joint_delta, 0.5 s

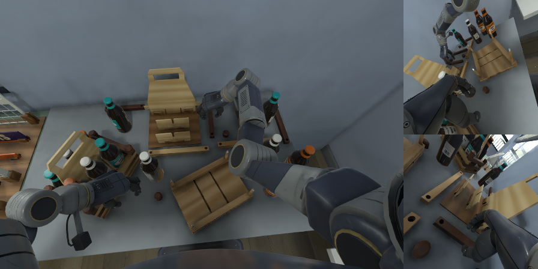R joints -15 44 37 42 13 -80 -106, 581 -93 44, 14 -1 -99, 5 100 0, 38, tips 15 20 124, 23 73 126, 6 73 125, -10 40 66, -22 39 59. L joints -55 -58 47 128 64 -54 -44, 250 203 132, -1 0 -100, -58 81 0, 41, tips 15 -19 124, 24 -75 125, 6 -74 125, -10 -40 66, -21 -39 59. Torso joints 711. Base. Head -6 60. Camera 99 -5 735, 49 -5 -87, -10 -99 0

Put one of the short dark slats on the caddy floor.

R509502498469501524487501t500500500i500500500m500500500r500500499l500500499 L500500500500500500500501t500500500i500499500m500500500r500500500l500500500 B500500500 E500500
